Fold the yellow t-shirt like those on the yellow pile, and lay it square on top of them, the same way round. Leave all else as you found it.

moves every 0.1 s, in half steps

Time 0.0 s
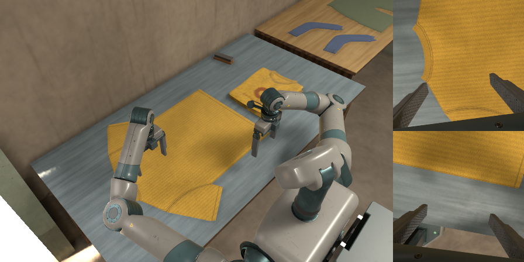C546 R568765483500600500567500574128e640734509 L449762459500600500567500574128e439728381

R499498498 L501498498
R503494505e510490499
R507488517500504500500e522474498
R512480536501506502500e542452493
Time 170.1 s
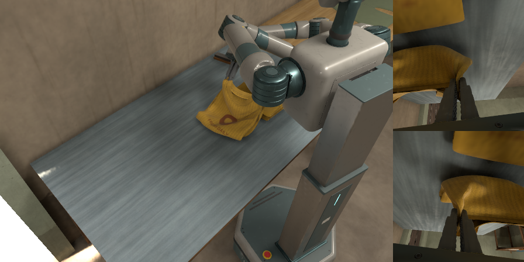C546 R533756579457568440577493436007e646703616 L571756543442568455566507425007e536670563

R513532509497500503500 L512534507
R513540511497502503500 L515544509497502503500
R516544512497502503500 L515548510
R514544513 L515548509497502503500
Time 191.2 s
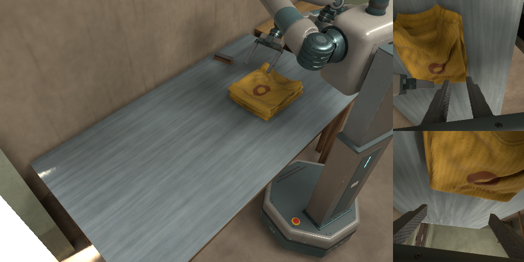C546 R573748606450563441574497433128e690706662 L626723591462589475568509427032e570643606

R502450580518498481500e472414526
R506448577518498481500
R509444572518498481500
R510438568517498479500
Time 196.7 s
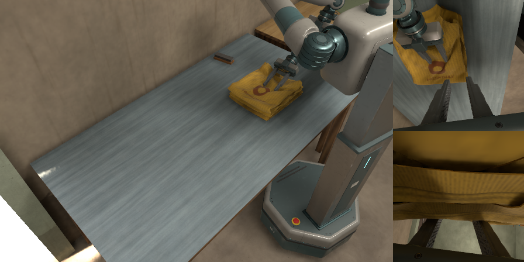C546 R592777596436540435571500430060e719735645 L626723591462589475568509427032e570643606

R498514499
R499516498
R499498498
hold
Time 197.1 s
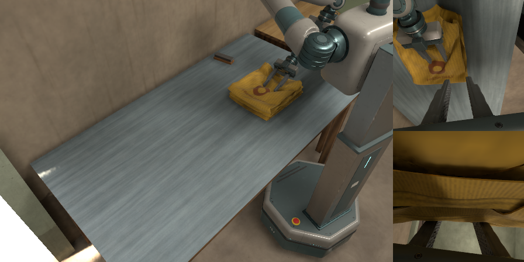C546 R592777596436540435571501430060e719735644 L626723591461589475568509427032e570643606

hold
hold
hold
hold
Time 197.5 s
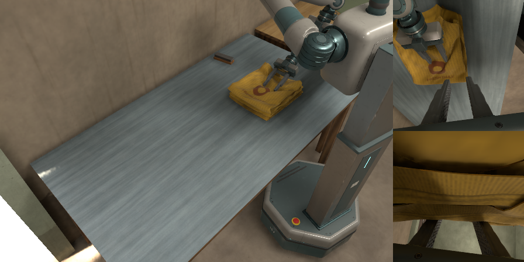C546 R592777596436540435571500430060e719735644 L626723591462589475568509427032e570643606

R499488498502500499490
R498472499502500499490
R498454501502500499490
R498446507501500498490
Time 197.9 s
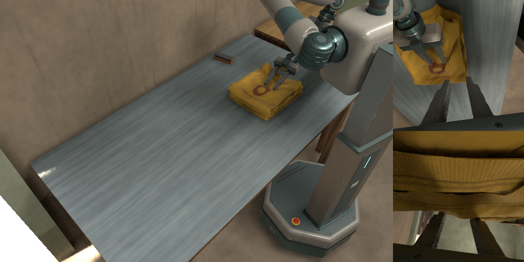C546 R592773596436541435571501430039e719733646 L626723591462589475568509427032e570643606

R497450519503500495490
R495462536505500495490
R495472559508500492500
R494480578508500492500
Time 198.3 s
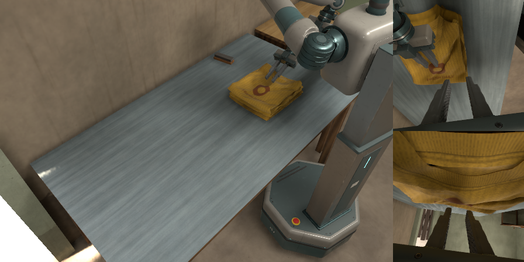C546 R591766602437545436571500430030e718727651 L626723591462589475568509427032e570643606

R492488589510500491500
R494496588510500491500
R496500586510500491500
R499502583508500492500
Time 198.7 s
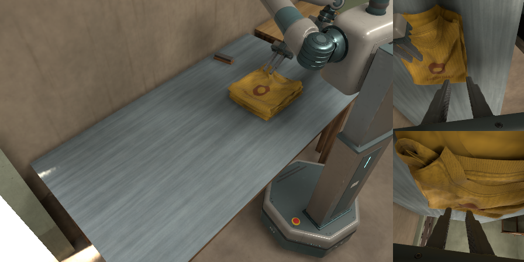C546 R590765618440551439571500430030e716721655 L626723591462589475568509427032e570643606

R501508576508500492500
R503510567508500492500
R504512553
R502510539505500497500
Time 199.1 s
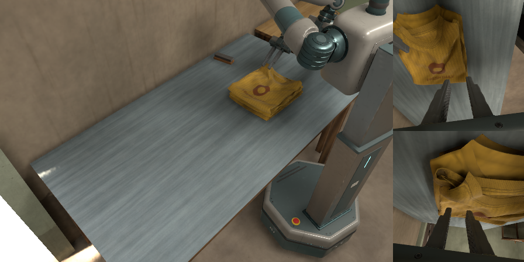C546 R591767630442556441571500430030e713718658 L626723591462589475568509427032e570643606

R502506522
hold
hold
hold
R499500498
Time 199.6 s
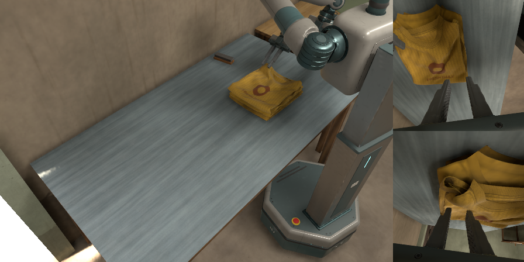C546 R591768633443557442571500430030e713717658 L626723591462589475568509427032e570643606

R499504498
R499508498
R499512496
R499514496
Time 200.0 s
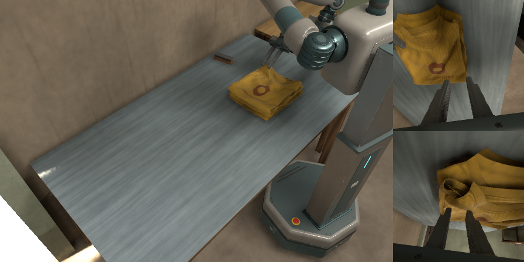C546 R591769634443557442571500430030e713718658 L626723591462589475568509427032e570643606

R499514496
R499512498
R499512498
R499512498
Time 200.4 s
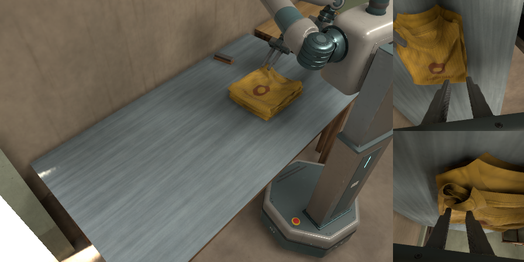C546 R591772634442557442571500430030e712719657 L626723591462589475568509427032e570643606

R499512498
R499512498
R501512498
R501512498
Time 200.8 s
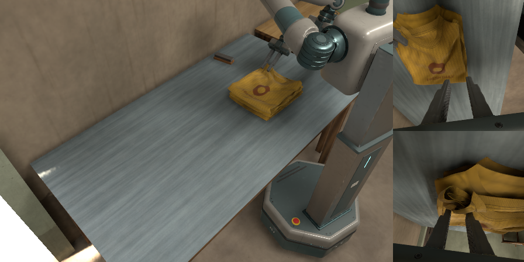C546 R591774634443557442571500430030e712720656 L626723591462589475568509427032e570643606

R501512498
R499512498
R500512500
R500514500
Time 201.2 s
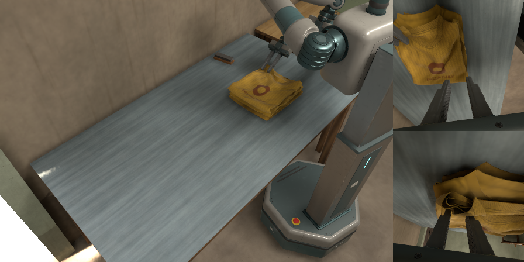C546 R591776634442557442571500430030e712721655 L626723591462589475568509427032e570643606

R500514500
R499514498499500498500
R499516498
R499498498500500500500
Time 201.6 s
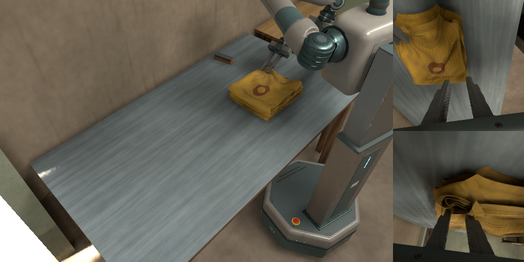C546 R591778634443557441571500430029e711722655 L626723591461589475568509427032e570643606

R499496496
hold
hold
hold
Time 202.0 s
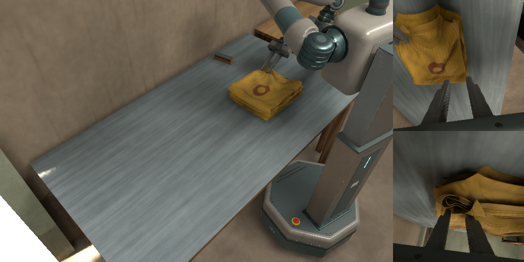C546 R591777634442557441571500430030e712722655 L626723591462589475568509427032e570643606

hold
hold
R499490498501502498540 L499498496500500500538
R499478498 L501498496
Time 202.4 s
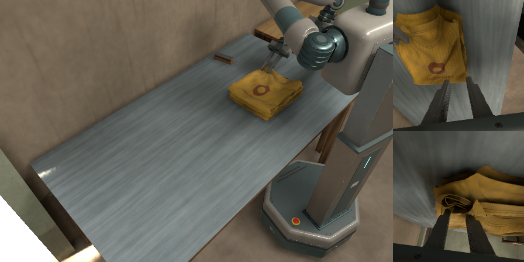C546 R591777634442557442571500430046e712722655 L626723591462589475568509427036e570643606

R499460498 L502498493
R498446499501500498500 L504498493501500502500
R496432501503498495500 L504498493
R495426503504498493500 L504498493501502502500
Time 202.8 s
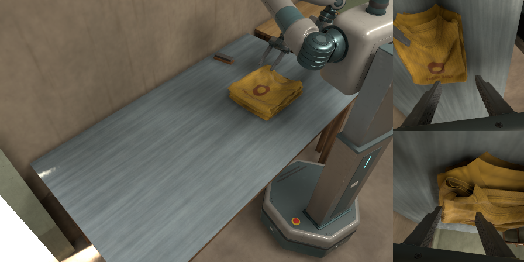C546 R591769634443559442571500429070e712717658 L627723591461588475568509427070e571643606

R489422507507496488500 L504498493501502502500
R484422510510496485500 L506498492
R479422516514496482500 L506498492501500502500
R476424519514496482500 L506496492501500502500
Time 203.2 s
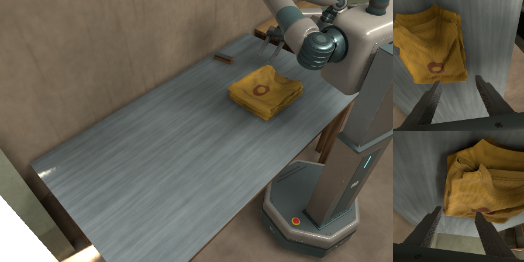C546 R589756637449566445572498431070e707706664 L628723590460588475567510426070e573642607

R476426521514496482500 L504496493
R476426519514494482500 L504496493501500502500
R475428517511494480500 L504496493
R473426513511494480500 L506496492501502502500
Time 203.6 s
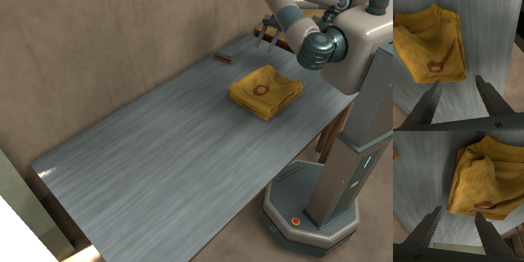C546 R585743640459575449574495433070e697694668 L629723589459588475567511426070e575642607

R468428511511496480500 L506496492501502502500
R463428508509496481500 L506498492
R464432505509496481500 L504498493501500502500
R468438502508496483500 L502498493501500502500
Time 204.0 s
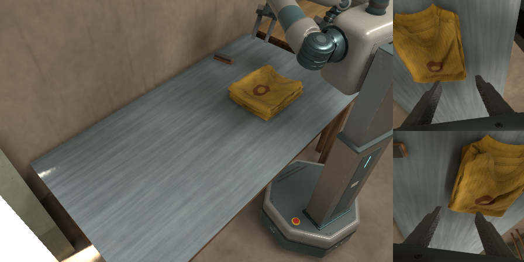C546 R579731643469582452575490434070e684681668 L630722588457587476566512426070e577641608

R473450501507496488500 L502498493
R480462501506498490500
R487478499
hold
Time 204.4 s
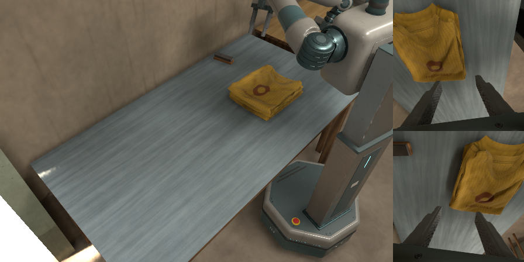C546 R575724643476586455575487435070e676674667 L630722588457587476566512426070e578641608

hold
R501498498
hold
hold
